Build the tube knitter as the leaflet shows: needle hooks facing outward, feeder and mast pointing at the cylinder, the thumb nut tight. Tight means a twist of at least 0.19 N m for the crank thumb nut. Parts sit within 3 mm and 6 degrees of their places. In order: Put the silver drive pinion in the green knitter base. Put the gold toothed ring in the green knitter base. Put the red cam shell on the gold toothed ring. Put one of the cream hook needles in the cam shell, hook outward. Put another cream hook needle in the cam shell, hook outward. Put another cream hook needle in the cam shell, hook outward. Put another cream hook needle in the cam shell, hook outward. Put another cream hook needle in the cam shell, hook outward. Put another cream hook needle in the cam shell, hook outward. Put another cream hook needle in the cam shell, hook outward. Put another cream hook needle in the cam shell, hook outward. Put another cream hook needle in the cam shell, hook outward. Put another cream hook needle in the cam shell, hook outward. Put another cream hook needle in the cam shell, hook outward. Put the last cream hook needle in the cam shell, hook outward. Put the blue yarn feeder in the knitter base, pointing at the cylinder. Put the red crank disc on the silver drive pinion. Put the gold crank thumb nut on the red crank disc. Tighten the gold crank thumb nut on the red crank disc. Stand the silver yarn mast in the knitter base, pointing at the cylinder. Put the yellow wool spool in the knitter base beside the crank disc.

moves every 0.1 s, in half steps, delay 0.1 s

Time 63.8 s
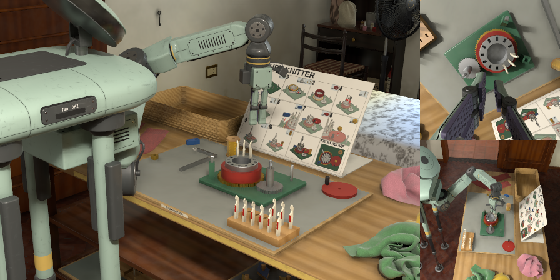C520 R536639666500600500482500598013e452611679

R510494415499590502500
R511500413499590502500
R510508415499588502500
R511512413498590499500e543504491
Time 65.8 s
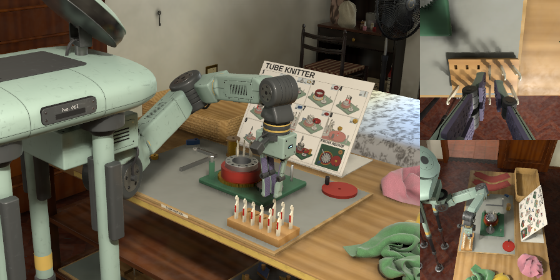C520 R542664602500600500574500432013e490624673

R499516502
R499532502
R500544500
R500544500
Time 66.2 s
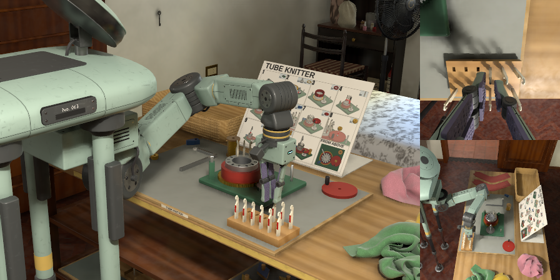C520 R542669602500600500574500432013e490626674

R500532500
R500518500
R500506500
hold
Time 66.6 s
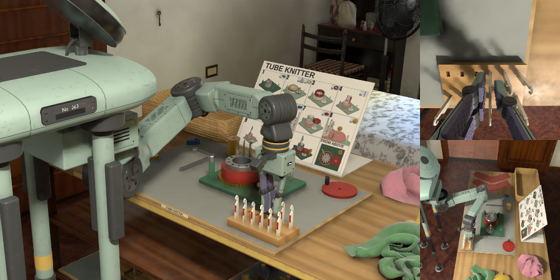C520 R542675602500600500574500432013e491629675

R500500500500500500487
hold
hold
hold
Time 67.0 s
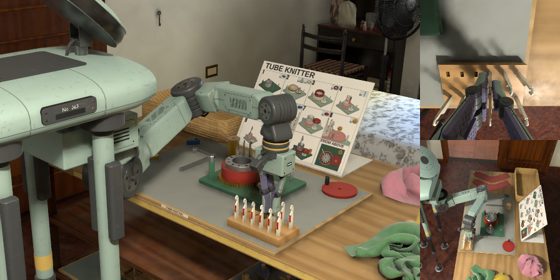C520 R542675602500600500574500432005e491629675

hold
hold
hold
hold
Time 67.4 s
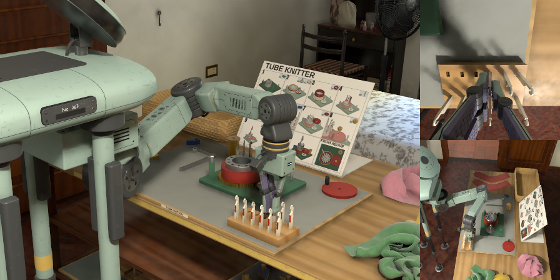C520 R542675602500600500574500433004e491629675

R500472500
R499444502500496500500
R499422508500478500500
R497418520500458500500
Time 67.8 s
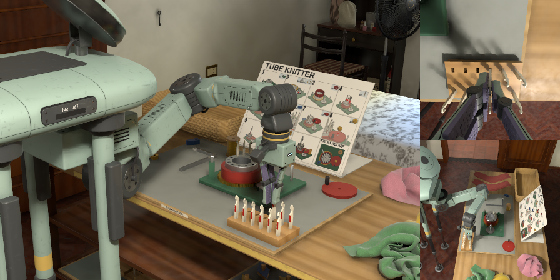C520 R542667603500600500576500435004e490626674

R497424541500436500500
R495438559502418501500
R494454574502412501500
R494466580500412500500
